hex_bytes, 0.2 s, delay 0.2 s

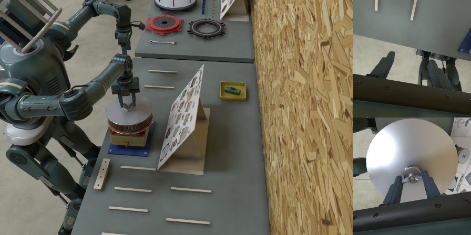R -217 992 1145, 0 100 0, 99 0 10, 40. L -254 968 1501, 0 100 0, -10 0 -100, 70. Base. Camera 2019, -1 68 73, 100 1 0

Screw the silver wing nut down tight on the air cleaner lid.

8008008008008007F78938008008008008008005C4800800800
